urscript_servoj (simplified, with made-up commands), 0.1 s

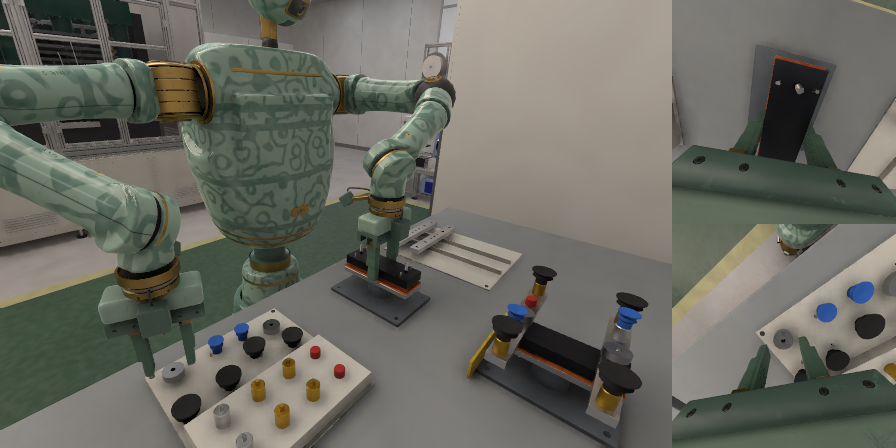R joints 102 81 -124 116 -123 76 -142, 352 -414 41, 1 0 -100, 38 93 0, 41. L joints 97 3 -113 86 115 -80 105, 436 -29 66, 2 0 -100, 1 100 0, 50. Torso joints 365. Base. Camera 754 -508 393, -63 67 -38, 72 69 2
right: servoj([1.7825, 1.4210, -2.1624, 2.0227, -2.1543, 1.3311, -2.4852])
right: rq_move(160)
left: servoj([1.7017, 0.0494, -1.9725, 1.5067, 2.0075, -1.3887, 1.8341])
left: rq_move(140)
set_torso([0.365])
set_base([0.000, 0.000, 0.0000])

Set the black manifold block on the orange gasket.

right: servoj([1.7842, 1.4224, -2.1617, 2.0243, -2.1549, 1.3336, -2.4864])
left: servoj([1.7054, 0.0500, -1.9759, 1.5164, 2.0030, -1.3872, 1.8435])
left: rq_move(163)
set_base([0.000, 0.000, -0.0003])
